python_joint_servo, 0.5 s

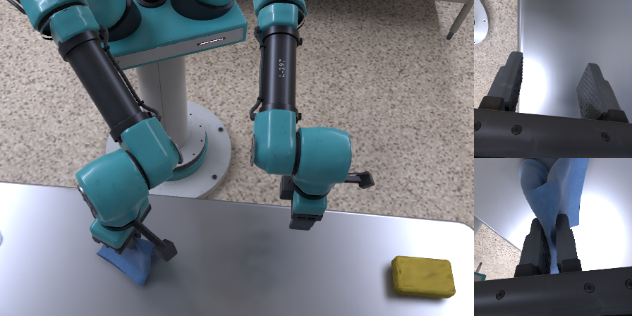R joints -6 47 71 -22 66 -26, 750 -256 991, 0 0 -100, 67 -74 0, 10. L joints -19 63 46 -19 78 -91, 806 61 993, 0 0 -100, 91 -42 0, 59. Camera 1102 -242 1795, -46 24 -85, 37 93 7
right.servo_j([-0.111, 0.815, 1.248, -0.386, 1.149, -0.449])
right.gripper.move(0.010)
left.servo_j([-0.330, 1.108, 0.798, -0.334, 1.365, -1.588])
left.gripper.move(0.059)

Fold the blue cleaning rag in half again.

right.servo_j([-0.084, 0.852, 1.202, -0.388, 1.147, -0.477])
right.gripper.move(0.008)
